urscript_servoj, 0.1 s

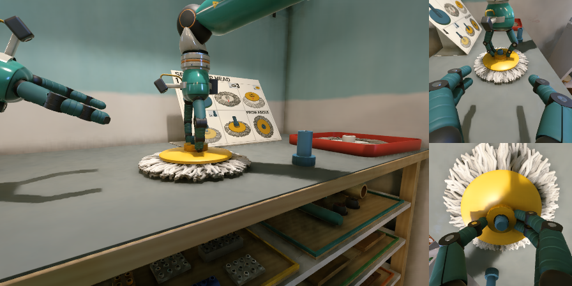R joints -38 146 65 84 -63 75 -125, 555 -265 53, 0 0 -100, 94 -33 0, 43, tips 0 -30 145, 12 30 146, -12 30 146. L joints 88 45 -40 92 -72 52 -137, 556 -80 115, 0 -93 -38, -99 4 -10, 99, tips 0 59 146, 12 -58 147, -12 -58 147. Torso joints 333. Base. Camera 166 -51 114, 82 -55 -14, -56 -83 0
servoj([-0.6616, 2.5535, 1.1277, 1.4694, -1.1019, 1.3109, -2.1749]) # right
rq_move(167) # right
set_thumb([0.000, -0.030, 0.145]) # right
set_index([0.012, 0.030, 0.146]) # right
set_middle([-0.012, 0.030, 0.146]) # right
servoj([1.5417, 0.7797, -0.7037, 1.6133, -1.2481, 0.9161, -2.3912]) # left
rq_move(54) # left
set_thumb([0.000, 0.059, 0.146]) # left
set_index([0.012, -0.058, 0.147]) # left
set_middle([-0.012, -0.058, 0.147]) # left
set_torso([0.333])
set_base([0.000, 0.000, 0.0000])

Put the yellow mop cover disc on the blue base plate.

servoj([-0.6622, 2.5540, 1.1276, 1.4683, -1.1007, 1.3111, -2.1759]) # right
rq_move(152) # right
set_thumb([0.000, -0.035, 0.146]) # right
set_index([0.012, 0.035, 0.147]) # right
set_middle([-0.012, 0.035, 0.147]) # right
rq_move(53) # left
